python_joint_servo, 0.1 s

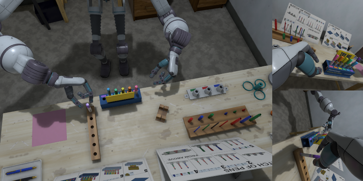R joints 98 45 -72 101 104 -47 -94, 776 -27 128, 60 36 -72, -51 86 0, 17, tips 21 32 154, 23 83 155, 9 54 93. L joints 24 27 19 126 57 -65 47, 632 312 90, 31 -76 -57, -92 -38 0, 11, tips 21 -36 154, 23 -80 155, 9 -54 93. Torso joints 398. Base. Camera 1138 204 987, -44 1 -90, 1 100 1
right.servo_j([1.710, 0.785, -1.249, 1.755, 1.819, -0.813, -1.649])
right.gripper.move(0.017)
right.move_thumb(0.021, 0.032, 0.154)
right.move_index(0.023, 0.083, 0.155)
right.move_middle(0.009, 0.054, 0.093)
left.servo_j([0.415, 0.480, 0.336, 2.199, 0.986, -1.127, 0.814])
left.gripper.move(0.011)
left.move_thumb(0.021, -0.036, 0.154)
left.move_index(0.023, -0.080, 0.155)
left.move_middle(0.009, -0.054, 0.093)
torso.move(0.398)
base.move(0.000, 0.000, 0.000)

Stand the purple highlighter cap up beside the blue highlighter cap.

right.servo_j([1.742, 0.748, -1.266, 1.711, 1.816, -0.867, -1.612])
right.move_middle(0.009, 0.054, 0.092)
left.move_middle(0.008, -0.054, 0.092)
